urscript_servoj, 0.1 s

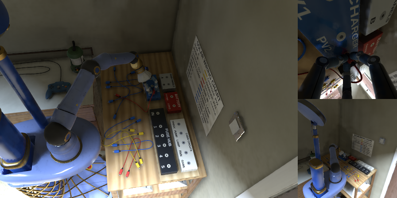R joints -62 69 -27 57 -16 62 104, 564 356 847, 43 -45 -78, 56 -55 63, 9, tips 0 -7 143, 14 7 146, -14 6 146. Torso joints 531. Base. Camera 350 -536 2098, 12 55 -83, 99 -15 4
servoj([-1.0840, 1.2052, -0.4635, 0.9975, -0.2722, 1.0836, 1.8124])
rq_move(238)
set_thumb([0.000, -0.007, 0.143])
set_index([0.014, 0.007, 0.146])
set_middle([-0.014, 0.006, 0.146])
set_torso([0.531])
set_base([0.000, 0.000, 0.0000])

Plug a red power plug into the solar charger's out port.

servoj([-1.0403, 1.1268, -0.4094, 0.9886, -0.2332, 1.1281, 1.7126])
rq_move(233)
set_thumb([0.000, -0.009, 0.144])
set_index([0.015, 0.008, 0.145])
set_middle([-0.015, 0.007, 0.145])
set_base([0.000, 0.000, -0.0002])
